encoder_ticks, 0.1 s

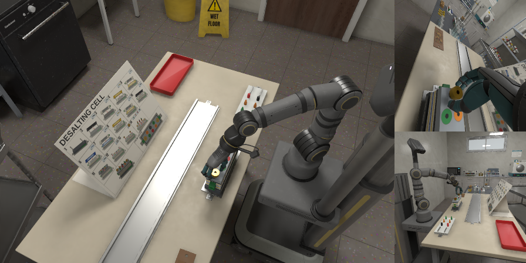R joints -45 -13 -6 117 12 40 -23, 338 267 115, 0 -1 -100, 59 81 -1, 34, tips 12 16 104, 20 62 105, 5 63 105. Torso joints 386. Base. Camera 189 754 1033, 24 -54 -80, -92 -40 0
1537,1906,1974,3380,2185,2509,1792,34,12,16,104,20,62,105,5,63,105,386,0,0,2048

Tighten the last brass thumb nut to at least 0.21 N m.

1494,1925,1899,3361,2299,2545,1581,35,12,16,104,20,61,105,5,62,105,386,0,0,2048
